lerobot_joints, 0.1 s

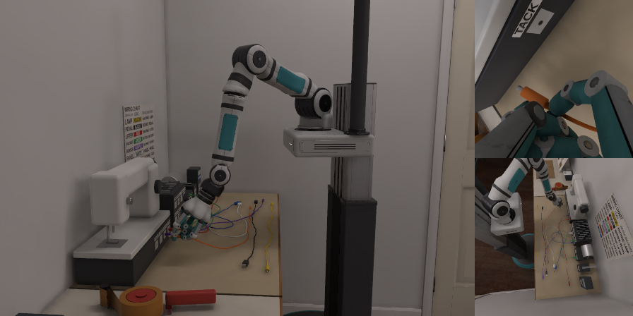R joints -36 58 108 33 -22 -159, 559 308 77, 53 15 -83, -81 36 -46, 23, tips 0 25 113, 8 -4 130, -16 -19 80, -6 6 129, -27 -8 147. Torso joints 814. Base. Camera 384 1657 561, -1 -99 -15, -100 1 0
{"j1.pos": -36.5, "j2.pos": 58.4, "j3.pos": 108.2, "j4.pos": 32.5, "j5.pos": -21.6, "j6.pos": -158.8, "grip.pos": 14, "thumb_x.pos": 0.0, "thumb_y.pos": 24.7, "thumb_z.pos": 113.3, "index_x.pos": 7.7, "index_y.pos": -3.9, "index_z.pos": 129.7, "middle_x.pos": -16.0, "middle_y.pos": -19.1, "middle_z.pos": 80.1, "ring_x.pos": -5.8, "ring_y.pos": 6.1, "ring_z.pos": 129.3, "little_x.pos": -26.8, "little_y.pos": -8.4, "little_z.pos": 146.6, "t1.pos": 813.8, "forward.pos": 0.0, "left.pos": 0.0, "turn_left.pos": 0.0}

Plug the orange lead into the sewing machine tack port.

{"j1.pos": -35.7, "j2.pos": 58.9, "j3.pos": 106.5, "j4.pos": 43.7, "j5.pos": -19.0, "j6.pos": -162.6, "grip.pos": 5, "thumb_x.pos": 0.0, "thumb_y.pos": 28.3, "thumb_z.pos": 106.7, "index_x.pos": 2.3, "index_y.pos": -0.2, "index_z.pos": 124.7, "middle_x.pos": -12.2, "middle_y.pos": -17.1, "middle_z.pos": 93.4, "ring_x.pos": -0.9, "ring_y.pos": 1.5, "ring_z.pos": 124.2, "little_x.pos": -26.9, "little_y.pos": -8.4, "little_z.pos": 146.5, "t1.pos": 813.8, "forward.pos": 0.0, "left.pos": 0.0, "turn_left.pos": 0.0}
